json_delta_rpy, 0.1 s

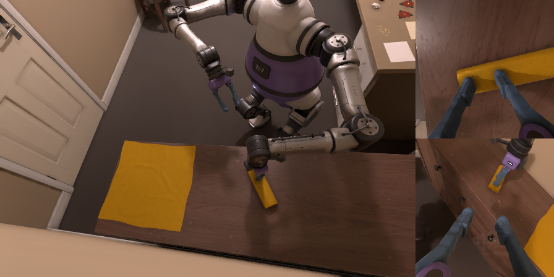R 446 121 949, 14 78 -62, 99 -9 12, 40. L 530 365 832, 0 0 -100, 31 95 0, 34. Camera 754 577 1688, -17 -47 -87, -79 60 -17

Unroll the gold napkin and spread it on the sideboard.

{"left": {"position": {"x": -0.6, "y": -0.3, "z": -0.8}, "grip": 0.45}}
